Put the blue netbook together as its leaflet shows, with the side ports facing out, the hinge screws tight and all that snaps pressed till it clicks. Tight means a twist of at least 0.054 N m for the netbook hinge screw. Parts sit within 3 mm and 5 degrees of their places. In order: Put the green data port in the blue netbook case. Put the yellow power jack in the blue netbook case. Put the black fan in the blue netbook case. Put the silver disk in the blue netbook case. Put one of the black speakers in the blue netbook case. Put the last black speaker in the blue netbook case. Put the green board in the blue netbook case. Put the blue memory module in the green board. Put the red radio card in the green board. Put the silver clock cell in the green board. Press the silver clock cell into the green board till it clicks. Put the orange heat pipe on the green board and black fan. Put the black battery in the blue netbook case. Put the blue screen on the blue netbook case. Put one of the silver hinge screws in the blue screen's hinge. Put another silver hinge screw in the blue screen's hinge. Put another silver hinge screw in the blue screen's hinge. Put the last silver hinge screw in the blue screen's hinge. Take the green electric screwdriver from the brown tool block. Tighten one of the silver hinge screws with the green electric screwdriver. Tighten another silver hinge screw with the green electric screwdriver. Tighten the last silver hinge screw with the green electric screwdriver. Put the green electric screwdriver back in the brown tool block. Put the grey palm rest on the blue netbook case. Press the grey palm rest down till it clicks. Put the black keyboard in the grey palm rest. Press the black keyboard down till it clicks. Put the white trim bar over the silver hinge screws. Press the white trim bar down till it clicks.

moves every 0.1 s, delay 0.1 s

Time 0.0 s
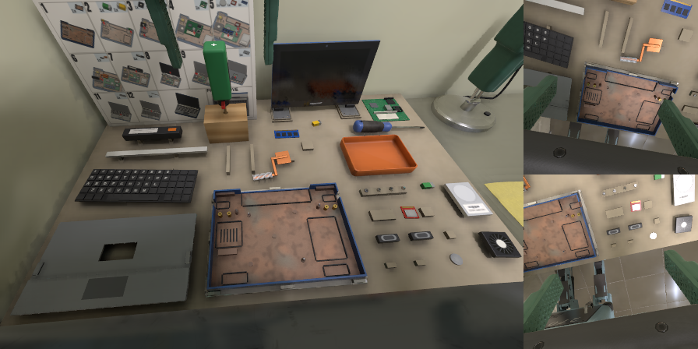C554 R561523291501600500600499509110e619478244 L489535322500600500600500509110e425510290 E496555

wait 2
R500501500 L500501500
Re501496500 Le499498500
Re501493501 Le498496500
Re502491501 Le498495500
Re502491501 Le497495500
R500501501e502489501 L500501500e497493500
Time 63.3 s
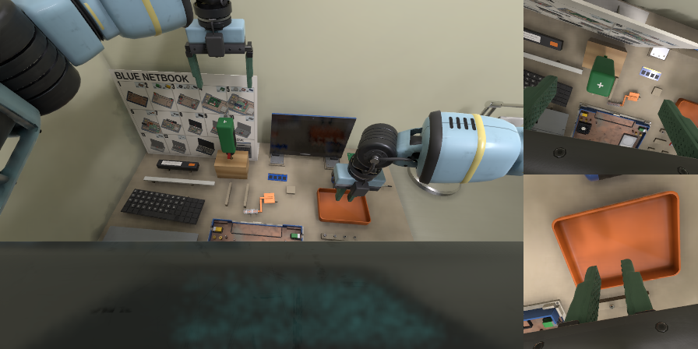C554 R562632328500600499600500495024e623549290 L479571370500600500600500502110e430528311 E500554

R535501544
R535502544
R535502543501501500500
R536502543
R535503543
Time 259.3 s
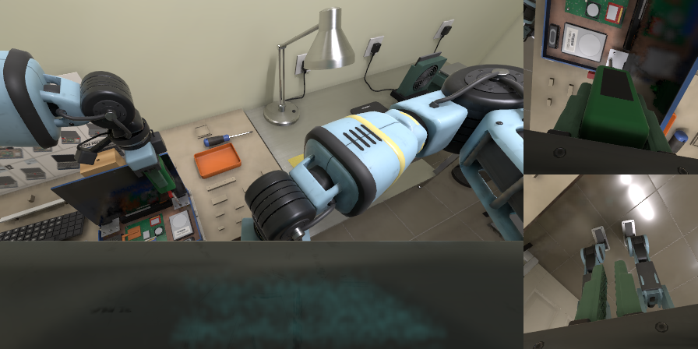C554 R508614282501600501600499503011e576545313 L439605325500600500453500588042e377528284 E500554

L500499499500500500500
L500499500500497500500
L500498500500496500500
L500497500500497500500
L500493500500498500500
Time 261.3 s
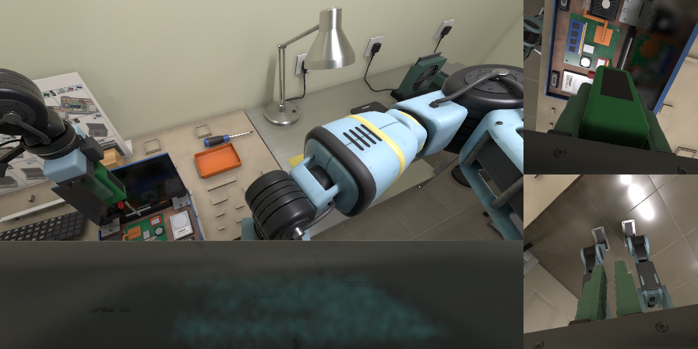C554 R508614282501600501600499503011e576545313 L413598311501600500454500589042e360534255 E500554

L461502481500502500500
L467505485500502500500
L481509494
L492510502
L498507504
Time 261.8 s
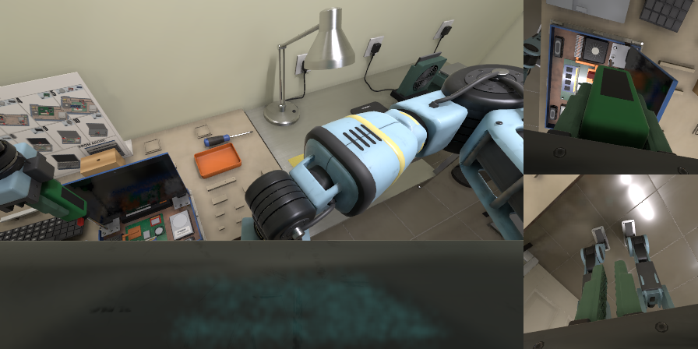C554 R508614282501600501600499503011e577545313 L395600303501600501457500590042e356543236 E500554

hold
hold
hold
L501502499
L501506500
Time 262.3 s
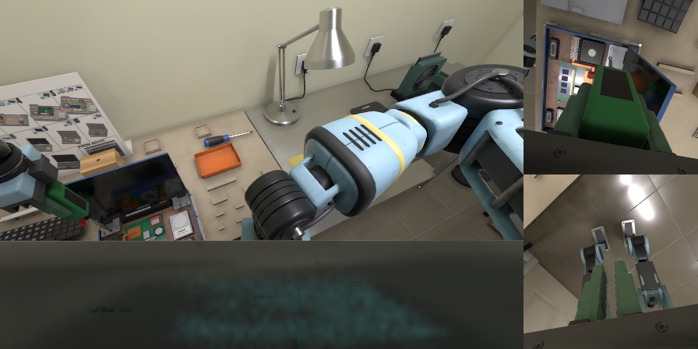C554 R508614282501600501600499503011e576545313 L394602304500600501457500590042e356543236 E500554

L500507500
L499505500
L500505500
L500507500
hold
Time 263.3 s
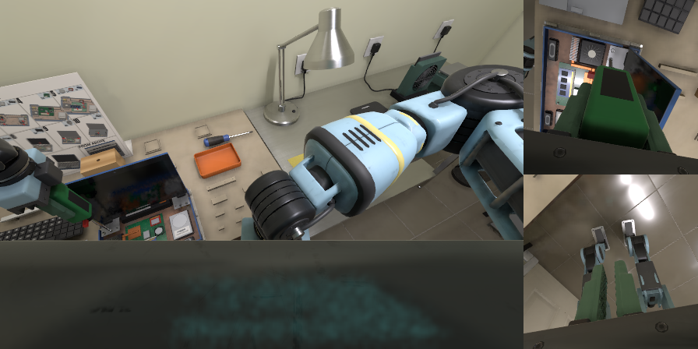C554 R508614282501600501600499503011e576546313 L394605304500600500457500590042e355543237 E500554

hold
hold
hold
hold
hold
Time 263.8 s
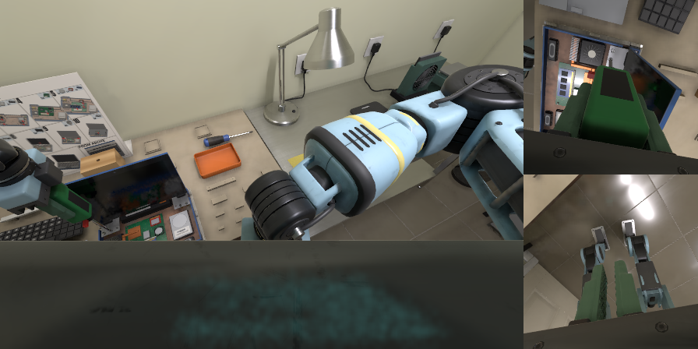C554 R508614282501600501600499503011e576546313 L394605304500600500457500590042e355543237 E500554

hold
hold
hold
hold
hold
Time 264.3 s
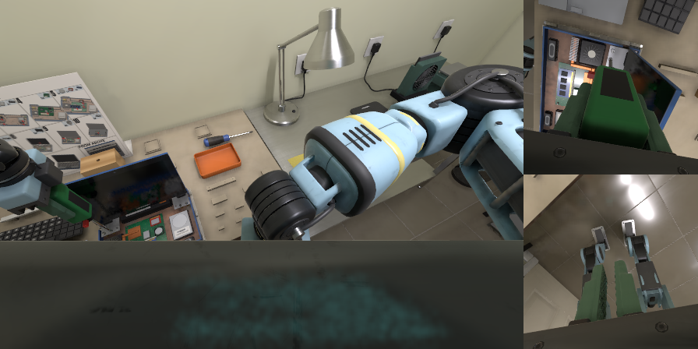C554 R508614282501600501600499503011e576546313 L394605304500600500457500590042e356543237 E500554

hold
hold
L500507500
hold
hold
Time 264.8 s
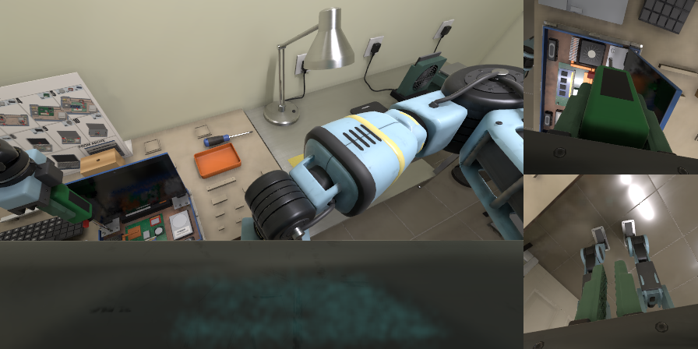C554 R508614282501600501600499503011e576545313 L394605304500600500457500590042e356543237 E500554

hold
hold
hold
hold
hold
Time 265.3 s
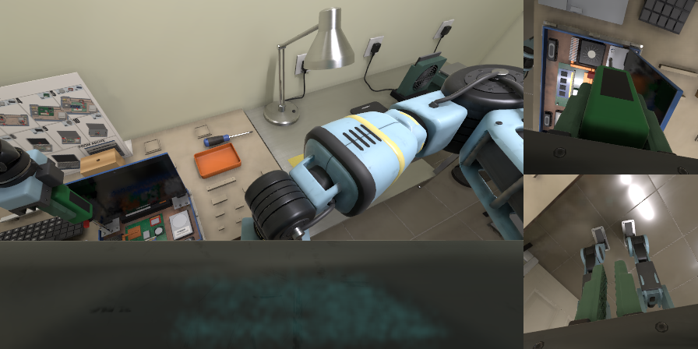C554 R508614282501600501600499503011e576545313 L394605304500600500456500590042e356543237 E500554

hold
hold
hold
hold
hold
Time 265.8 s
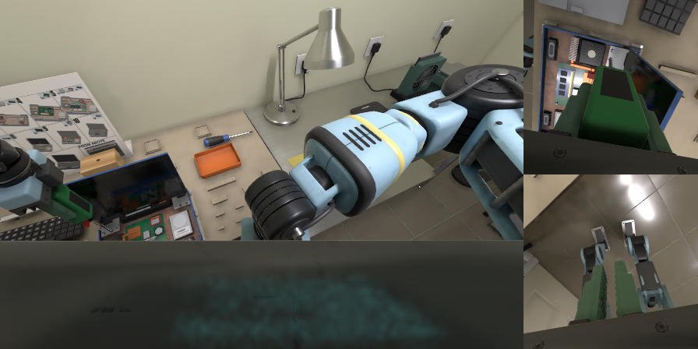C554 R508614282501600501600499503011e576545313 L394605304500600500455500590042e356543237 E500554

hold
hold
hold
L500506500
hold
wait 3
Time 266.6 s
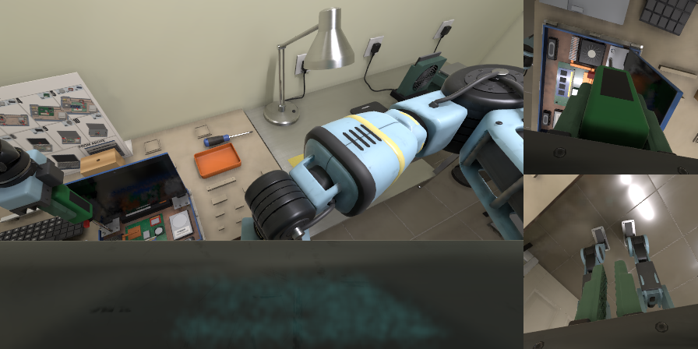C554 R508614282501600501600499503011e576545313 L394605304500600500455500589042e356543237 E500554

L500503499
L500500499
L500499499500499500500
L500499500500497500500
L500498500500496500500
L500497500500497500500
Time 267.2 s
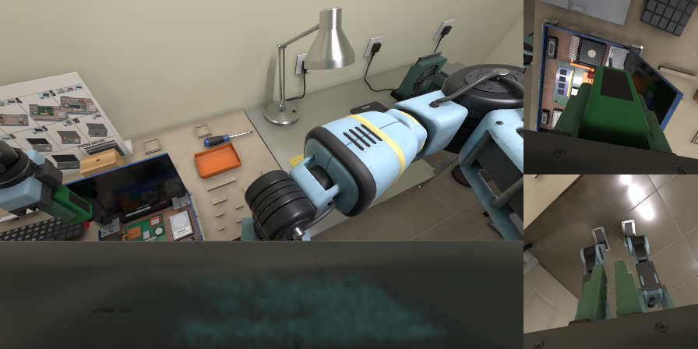C554 R508614282501600501600499503011e576545313 L394605304500600500453500588042e356543236 E500554

L500494500
L500491500500499500500
L500493500
hold
hold
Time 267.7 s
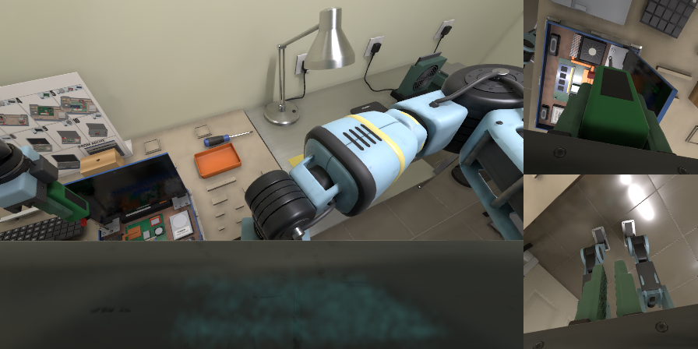C554 R508614282501600501600499503011e576545313 L394603304500600501450500587042e356543236 E500554

L494500497500502500500
L489500494500504500500
L490501494500504500500
L494504496
L497506499
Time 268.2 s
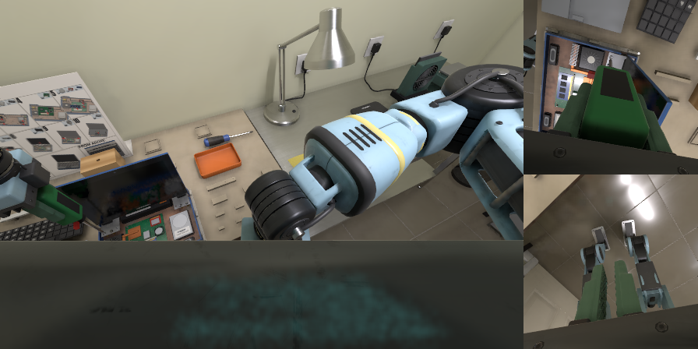C554 R508614282501600501600499503011e576545313 L390603302500600501455499589042e356544233 E500554

L499506500
L500505500
L500507499
L500507499
hold
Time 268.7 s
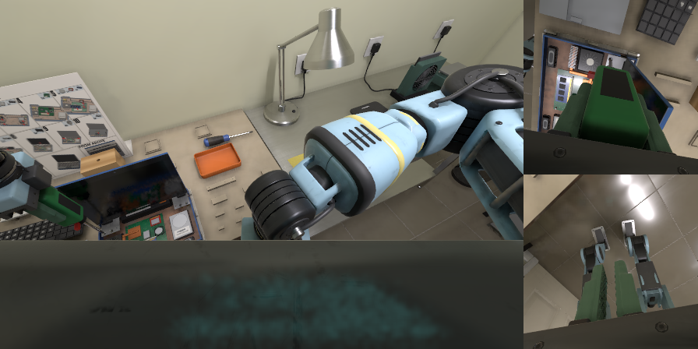C554 R508614282501600501600499503011e576545313 L390605302500600501455499589042e355545233 E500554

hold
hold
hold
hold
hold
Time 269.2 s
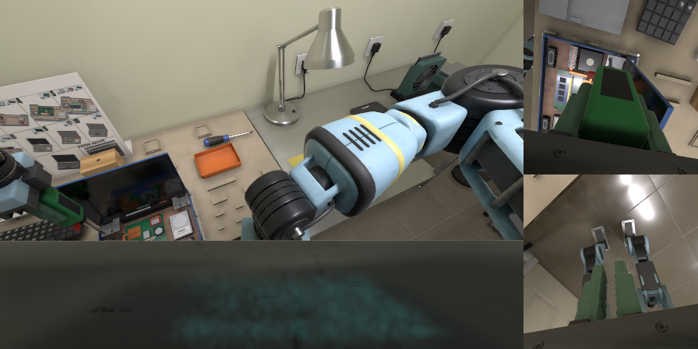C554 R508614282501600501600499503011e576546313 L390605302500600501455499589042e355545232 E500554

hold
hold
hold
L500507499
hold
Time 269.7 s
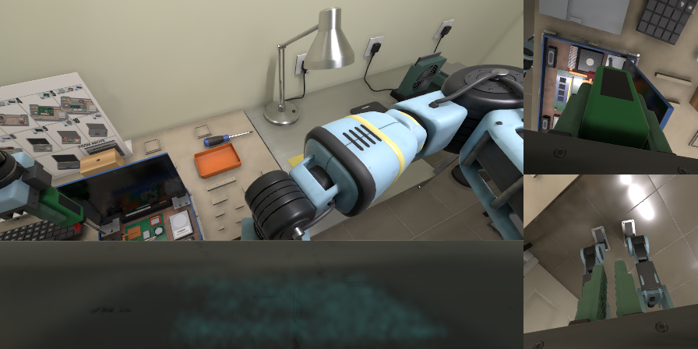C554 R508614282501600501600499503011e576546313 L390605302500600501455499589042e355545232 E500554

hold
hold
hold
hold
hold
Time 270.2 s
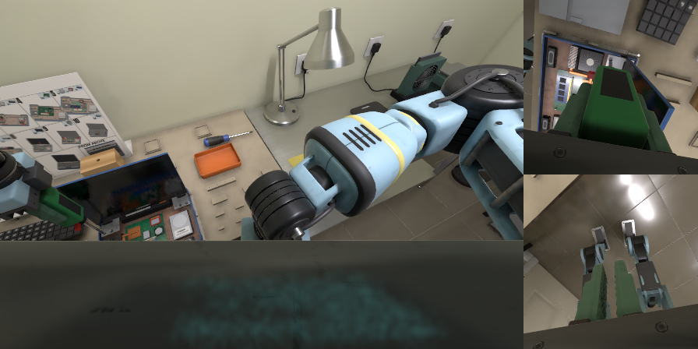C554 R508614282501600501600499503011e576545313 L390605302500600501455499589042e355545232 E500554

hold
hold
hold
hold
hold
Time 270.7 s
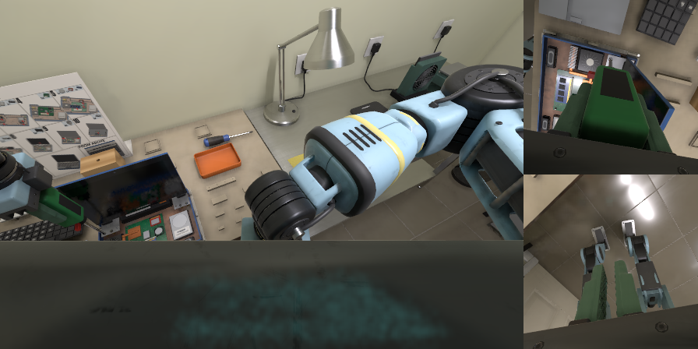C554 R508614282501600501600499503011e576545313 L390605302500600501455499589042e355545232 E500554

hold
hold
hold
hold
hold
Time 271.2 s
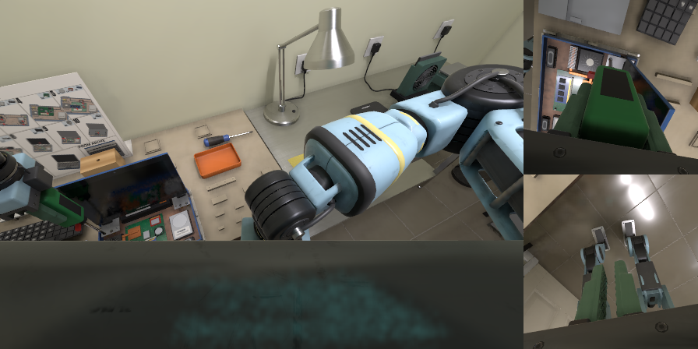C554 R508614282501600501600499503011e576545313 L390605302500600501455499589042e355545232 E500554

hold
hold
hold
L500505499
hold
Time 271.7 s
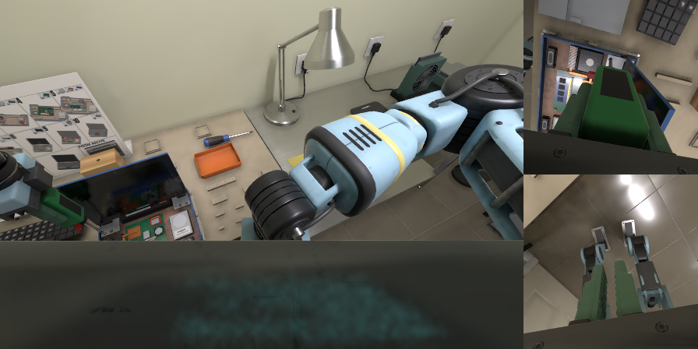C554 R508614282501600501600499503011e576545313 L390605302500600501454499589042e355545232 E500554

hold
hold
L500506499
hold
hold
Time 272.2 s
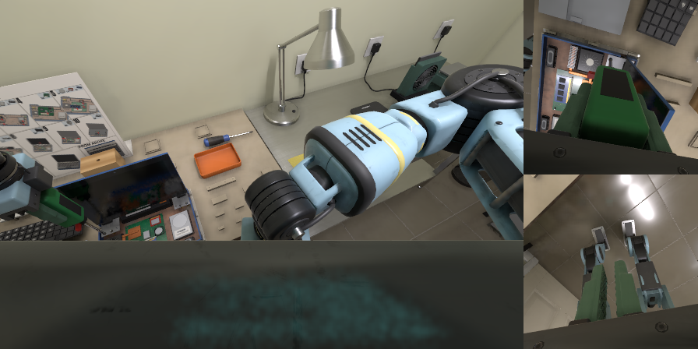C554 R508614282501600501600499503011e576545313 L390605302500600501454499589042e355545232 E500554

L500506500499502500500
hold
L500506499
hold
hold
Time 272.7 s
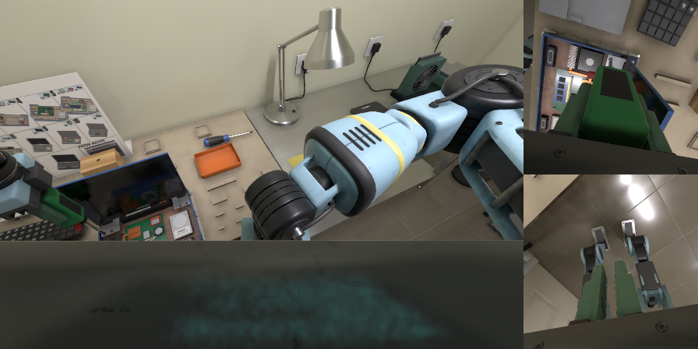C554 R508614282501600501600499503011e576545313 L390605302500600501453499588042e355545232 E500554

L500503499
L500500500
L500499500500500500500
L500499500500497500500
L500498500500496500500
L500497500500497500500
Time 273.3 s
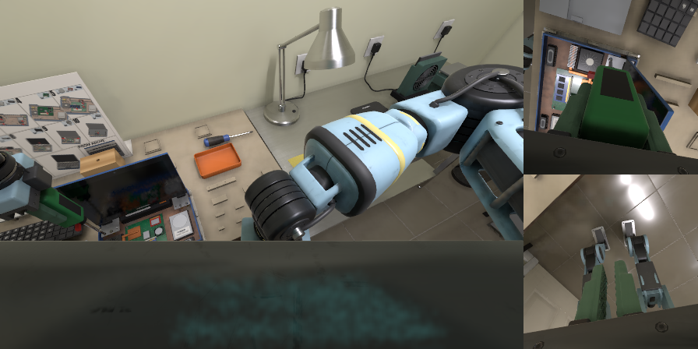C554 R508614282501600501600499503011e576545313 L390605302500600501452500587042e356545232 E500554

L500493500
L500491500
hold
hold
hold
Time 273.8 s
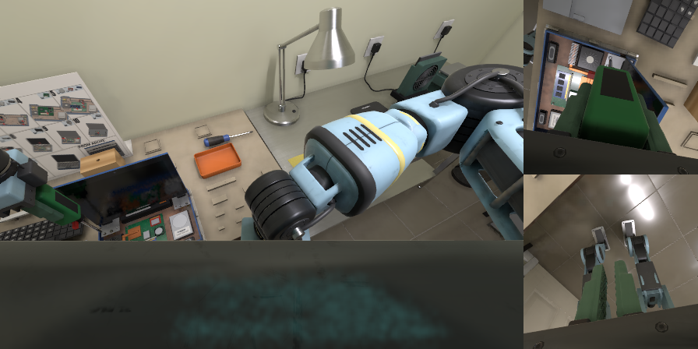C554 R508614282501600501600499503011e576545313 L390603302500600501449499586042e355544232 E500554

L500489500
L499477500
L493466500
L483461500500501500500
L466470500e501505492
